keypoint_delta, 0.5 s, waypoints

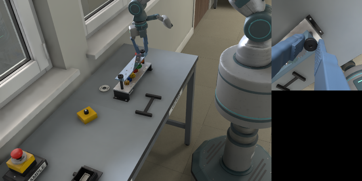R -7 729 1284, 8 100 2, 98 -9 15, 26. Base. Camera 858, -5 61 79, 100 8 0

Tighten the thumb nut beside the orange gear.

R499500499525497502457501454 B500500500
